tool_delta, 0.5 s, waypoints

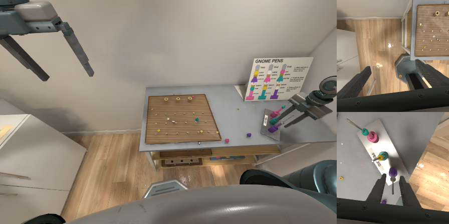R 643 528 343, 0 100 0, 32 0 -95, 38. L -328 209 322, 0 100 0, 98 0 18, 128. Base. Camera 1458, 0 79 62, 100 0 0

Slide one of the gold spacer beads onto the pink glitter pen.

R454474500 L500500500500500500500 B500500500
